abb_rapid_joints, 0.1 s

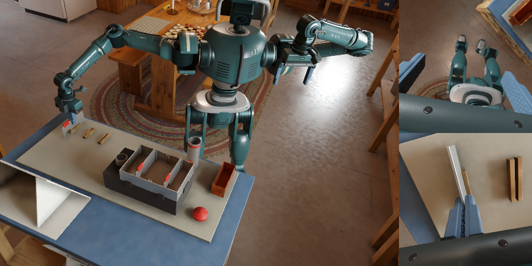R joints 85 120 -112 76 -80 65 -16, 85 -718 62, 0 0 -100, 51 86 0, 2. L joints 127 43 -85 114 129 -105 78, 317 149 418, 0 0 -100, 0 -100 0, 110. Torso joints 474. Base. Camera 1257 -388 1000, -74 17 -65, 14 99 9
T_ROB_R: MoveAbsJ [84.7,120.1,-112.1,76.5,-80.4,64.8,-15.8], vmax, fine, tool0;
T_ROB_R: g_MoveTo 2.1;
T_ROB_L: MoveAbsJ [127.4,42.9,-84.9,114.0,128.6,-105.0,77.7], vmax, fine, tool0;
T_ROB_L: g_MoveTo 110.0;
Set_torso [474.1];
Set_base [0.0,0.0,0.0];

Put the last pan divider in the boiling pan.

T_ROB_R: MoveAbsJ [83.6,120.7,-109.7,77.4,-80.6,66.1,-15.9], vmax, fine, tool0;
T_ROB_R: g_MoveTo 0.1;
T_ROB_L: MoveAbsJ [127.3,43.0,-84.9,114.1,128.6,-105.0,77.6], vmax, fine, tool0;
Set_base [-0.1,0.1,0.0];
